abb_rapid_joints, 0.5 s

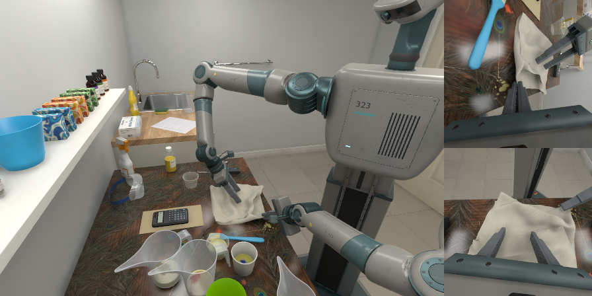R joints 51 98 -113 121 101 -44 -121, 121 -452 820, -29 45 -84, 84 55 0, 70. L joints 63 -7 -121 107 45 -27 103, 178 -284 824, -37 -64 -67, -33 -58 74, 3. Torso joints 796. Camera 862 -38 1508, -73 -50 -46, -56 83 0
T_ROB_R: MoveAbsJ [50.5,98.3,-112.6,120.8,101.5,-43.7,-121.3], vmax, fine, tool0;
T_ROB_R: g_MoveTo 69.6;
T_ROB_L: MoveAbsJ [62.9,-7.0,-120.8,106.7,45.1,-27.4,103.0], vmax, fine, tool0;
T_ROB_L: g_MoveTo 2.9;
Set_torso [796.1];

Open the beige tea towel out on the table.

T_ROB_R: MoveAbsJ [51.6,100.4,-109.2,121.4,102.4,-48.6,-121.8], vmax, fine, tool0;
T_ROB_R: g_MoveTo 69.7;
T_ROB_L: MoveAbsJ [64.2,-7.8,-121.1,105.3,47.2,-25.9,102.1], vmax, fine, tool0;
T_ROB_L: g_MoveTo 5.1;
